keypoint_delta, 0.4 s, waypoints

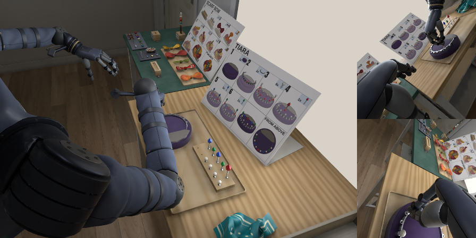R -99 655 772, 6 100 2, 2 -2 100, 0, tips 14 42 124, 23 48 125, 6 50 125, -10 40 63, -21 39 57. L -313 593 951, 34 94 -8, -91 35 22, 96, tips 15 12 123, 21 -106 124, 4 -106 125, -13 -107 122, -28 -104 102. Base. Camera 738, 0 66 75, 100 -1 0

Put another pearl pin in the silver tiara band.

R500509499500500500500501500t502508498i500498499m500498499r500501496l500501497 L500500500t500500500 B500500500
